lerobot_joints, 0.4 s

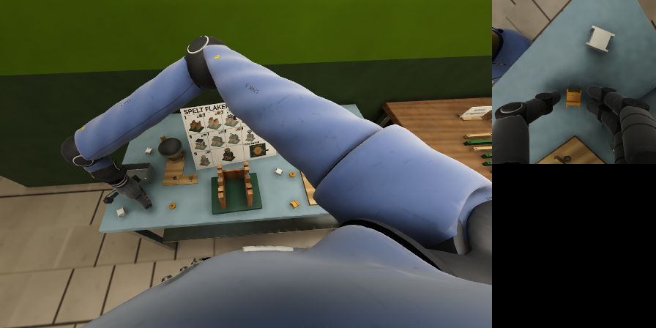R joints 86 -19 -113 86 -68 -2 157, 516 369 10, 0 0 -100, 79 61 0, 46, tips 0 -35 177, 15 33 178, -15 33 178. Torso joints 808. Base. Camera 126 -14 776, 53 -11 -84, -20 -98 0
{"j1.pos": 86.1, "j2.pos": -18.9, "j3.pos": -112.8, "j4.pos": 86.0, "j5.pos": -68.2, "j6.pos": -2.4, "j7.pos": 157.5, "grip.pos": 30, "thumb_x.pos": 0.0, "thumb_y.pos": -35.2, "thumb_z.pos": 176.7, "index_x.pos": 15.2, "index_y.pos": 32.9, "index_z.pos": 178.2, "middle_x.pos": -15.2, "middle_y.pos": 32.9, "middle_z.pos": 178.2, "t1.pos": 807.7, "forward.pos": 0.0, "left.pos": 0.0, "turn_left.pos": 0.0}

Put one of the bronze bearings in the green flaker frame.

{"j1.pos": 86.0, "j2.pos": -18.8, "j3.pos": -112.9, "j4.pos": 86.1, "j5.pos": -68.2, "j6.pos": -2.6, "j7.pos": 157.4, "grip.pos": 30, "thumb_x.pos": 0.0, "thumb_y.pos": -35.0, "thumb_z.pos": 177.1, "index_x.pos": 15.2, "index_y.pos": 33.3, "index_z.pos": 178.3, "middle_x.pos": -15.2, "middle_y.pos": 33.3, "middle_z.pos": 178.3, "t1.pos": 807.6, "forward.pos": 0.0, "left.pos": 0.0, "turn_left.pos": 0.0}
